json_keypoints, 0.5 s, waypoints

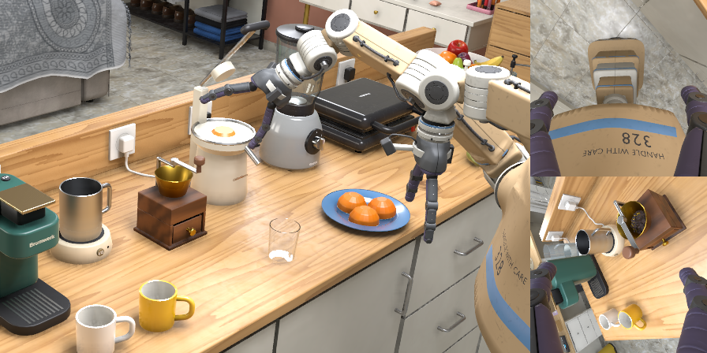R 602 -409 304, 68 -9 -73, -73 -8 -67, 126, tips 0 -74 146, 0 74 147. L 282 -30 309, 0 0 -100, 0 -100 0, 126, tips 0 75 146, 0 -74 147. Camera 702 1307 1009, -10 -90 -43, -99 6 10
{"right": {"points": [520.1, -398.4, 391.8, 655.2, -403.3, 353.6, 547.9, -415.3, 255.1], "thumb": [0.0, -74.4, 146.1], "index": [0.0, 73.7, 146.7]}, "left": {"points": [282.3, -30.5, 429.0, 282.1, -103.3, 308.8, 282.1, 42.8, 309.2], "thumb": [0.0, 74.6, 146.0], "index": [0.0, -74.1, 146.5]}}

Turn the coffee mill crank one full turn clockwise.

{"right": {"points": [566.8, -401.5, 376.8, 704.6, -386.5, 353.6, 616.0, -442.2, 251.6], "index": [0.0, 73.6, 146.7]}, "left": {"points": [282.7, -29.8, 429.3, 282.4, -102.5, 309.1, 282.4, 43.6, 309.5]}}
